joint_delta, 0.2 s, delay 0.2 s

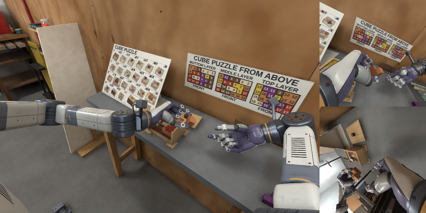R joints 66 21 -47 36 109 -105 57, 607 -118 132, -61 79 8, 23 27 -94, 33, tips 15 14 124, 15 79 125, 7 44 74, -10 42 63, -22 40 58. L joints 47 33 -69 115 -14 -52 136, 588 -18 147, 47 -79 -39, -88 -42 -21, 21, tips 15 -22 125, 15 -72 125, 7 -44 65, -10 -42 58, -21 -41 53. Torso joints 704. Camera 198 -224 516, 62 53 -59, 65 -76 0

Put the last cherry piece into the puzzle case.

R507615458736426551429499t500499500i500500500m500500500r500499503l501499502 L679571411500806461272485t500493499i500506499m500500500r500500500l500500500
